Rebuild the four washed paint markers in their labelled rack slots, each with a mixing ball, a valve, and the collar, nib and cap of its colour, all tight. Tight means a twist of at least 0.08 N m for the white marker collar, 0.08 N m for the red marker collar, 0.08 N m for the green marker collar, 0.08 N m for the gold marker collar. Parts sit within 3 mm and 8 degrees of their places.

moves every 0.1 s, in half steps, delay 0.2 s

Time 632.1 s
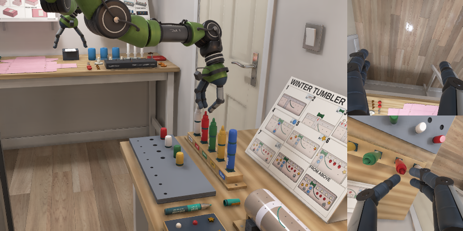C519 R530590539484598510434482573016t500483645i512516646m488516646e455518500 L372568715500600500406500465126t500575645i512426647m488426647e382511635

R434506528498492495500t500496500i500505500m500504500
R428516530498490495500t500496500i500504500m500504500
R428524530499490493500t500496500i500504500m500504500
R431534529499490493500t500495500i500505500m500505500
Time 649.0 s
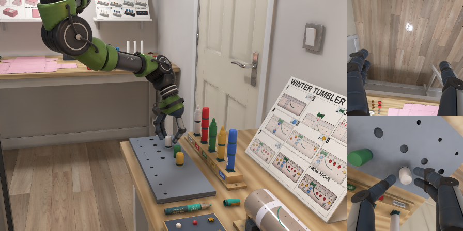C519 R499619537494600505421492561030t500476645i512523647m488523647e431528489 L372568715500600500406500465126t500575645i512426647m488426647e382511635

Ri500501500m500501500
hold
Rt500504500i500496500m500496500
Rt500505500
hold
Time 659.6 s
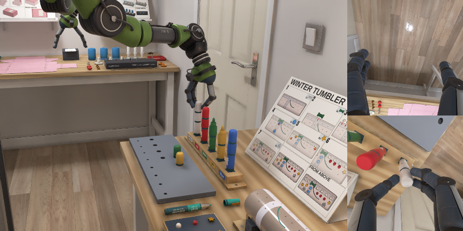C519 R525595554492599507421490560019t500481645i512518646m488518646e451518505 L372568715500600500406500465126t500575645i512426647m488426647e382511635

Rt500496501
Ri500502501m500502501
hold
hold
hold
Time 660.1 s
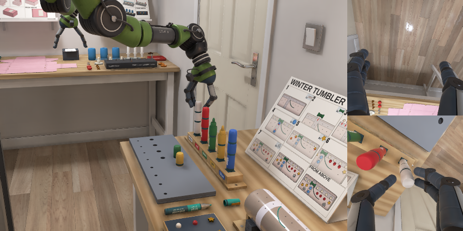C519 R525595554492599507421490560033t500475646i512525647m488525647e451518505 L372568715500600500406500465126t500575645i512426647m488426647e382511635

hold
R499488497
R497476497
R497464497
R496458494
R492458483
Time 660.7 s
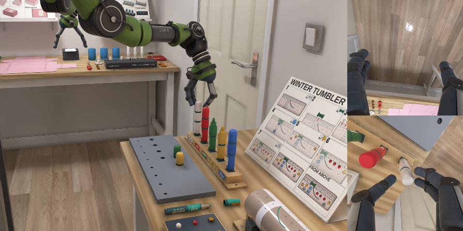C519 R525592554493599507421490560033t500475646i512525647m488525647e451518505 L372568715500600500406500465126t500575645i512426647m488426647e382511635

R484464467
R476478450
R467492440t500499500
R464502432
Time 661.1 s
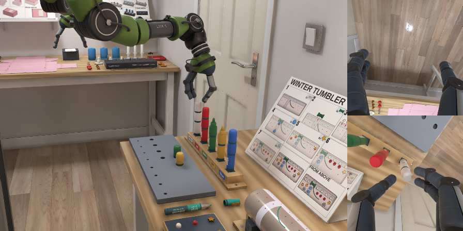C519 R523586551493599507421490560033t500475646i512525647m488525647e448520502 L372568715500600500406500465126t500575645i512426647m488426647e382511635

R462510427
R463524428
R464540432498500499500i500501500m500501500
R467552436
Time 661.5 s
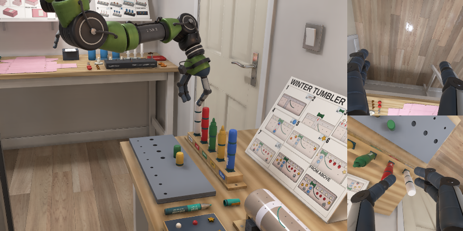C519 R517586540493599507421490560033t500474646i512525647m488525647e441525494 L372568715500600500406500465126t500575645i512426647m488426647e382511635

R469556439
R472556443
R473556445
R473554447
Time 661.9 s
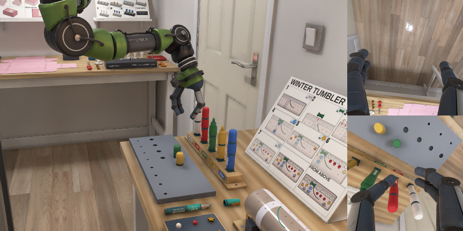C519 R512595529493600506421491560034t500474646i512525647m488525647e433528487 L372568715500600500406500465126t500575645i512426647m488426647e382511635

R474554450498500499500
R479554458
R485556470
R491554481
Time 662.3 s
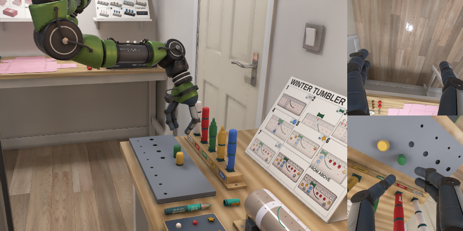C519 R508605520493600506421491561034t500474646i512526647m488525647e427530482 L372568715500600500406500465126t500575645i512426647m488426647e382511635

R496550489
R500542496
R499534497
R499520497
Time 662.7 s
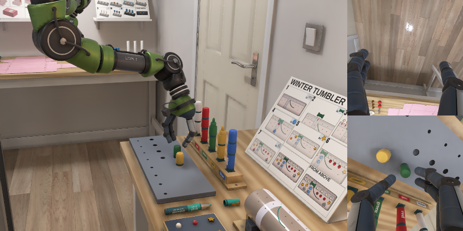C519 R506614517493600505421491561034t500474646i512526647m488525647e426530481 L372568715500600500406500465126t500575645i512426647m488426647e382511635

hold
hold
hold
R499502497i500499500m500499500
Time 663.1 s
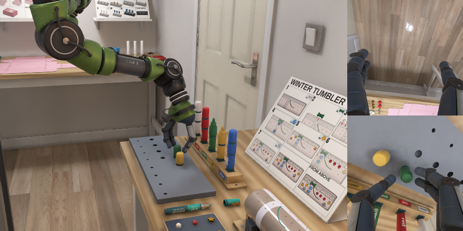C519 R506618517493600505421491561034t500474646i512526647m488525647e428530482 L372568715500600500406500465126t500575645i512426647m488426647e382511635

R499506497t500501500
R501510498t500505499i500496499m500496499
R501510498t500502500i500497500m500498500
R499510497t500504499i500496499m500496499
R497508497t500499500i500499500m500499500
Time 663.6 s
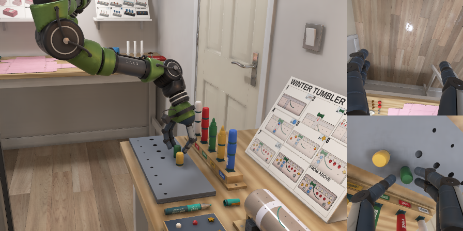C519 R506618517493600505421491561032t500475646i512525647m488524647e428529482 L372568715500600500406500465126t500575645i512426647m488426647e382511635

hold
Rt500499500m500501500
Ri500501500
Rt500504500i500496500m500495500
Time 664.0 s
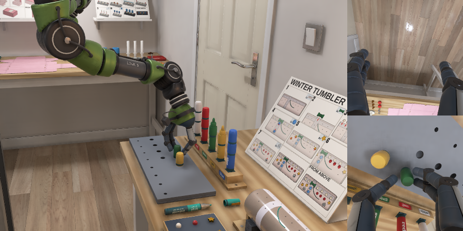C519 R506620517493600505421491561028t500476645i512522646m488522646e429529483 L372568715500600500406500465126t500575645i512426647m488426647e382511635

Rm500495500
Rt500504500
Rt500504500i500495500m500495500
Rt500504500
Rt500501500i500499500m500499500
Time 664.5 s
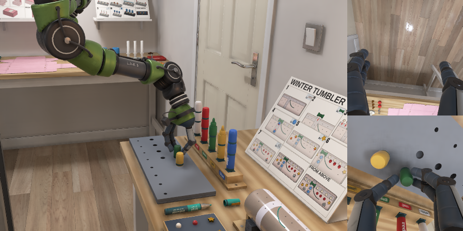C519 R506620517493600505421491561021t500480645i512518646m488518646e429529483 L372568715500600500406500465126t500575645i512426647m488426647e382511635

Rt500506498i500496499m500496499
Rt500510496i500492497m500492497
Rt500512495i500491496m500491496
Ri500490496m500490496
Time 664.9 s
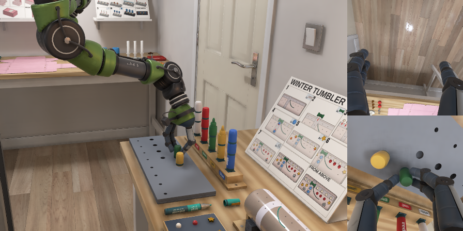C519 R506620517493600505421491561016t500483645i512516647m488516647e429529483 L372568715500600500406500465126t500575645i512426647m488426647e382511635

Rt500511496
Ri500491497
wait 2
R498494499
R498488499
R499482497
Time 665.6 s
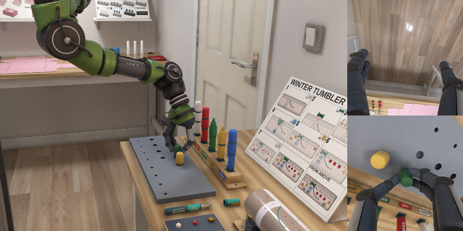C519 R506620517493600505421491561014t500484644i512515646m488515646e429529483 L372568715500600500406500465126t500575645i512426647m488426647e382511635

R499478497
R499480497
R499480497
hold
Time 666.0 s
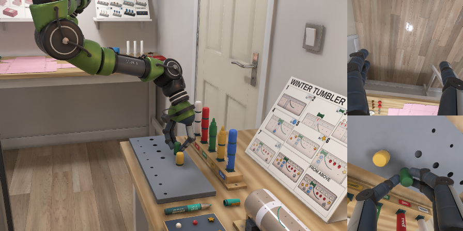C519 R506617517493600505421491561014t500484644i512515646m488515646e428530482 L372568715500600500406500465126t500575645i512426647m488426647e382511635

hold
hold
hold
R501490498
R503482499
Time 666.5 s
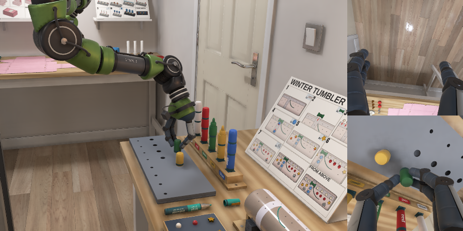C519 R506615517493600505421491561014t500484644i512515646m488515646e427530482 L372568715500600500406500465126t500575645i512426647m488426647e382511635

R504470500
R507464499
R509456499
R511452500
